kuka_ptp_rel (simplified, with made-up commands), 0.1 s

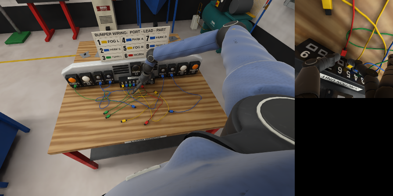R joints 77 53 -108 91 -46 -18 21, 822 -411 905, 31 3 -95, -21 98 -3, 73, tips 0 -22 174, 15 126 155, -15 21 178. Torso joints 943. Base. Head -30 53. Camera 121 -47 1751, 52 -30 -80, -51 -86 0

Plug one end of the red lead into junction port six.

GRIP(69.7)
SET_middle({middle_x 0.0, middle_y -1.0, middle_z 0.5})
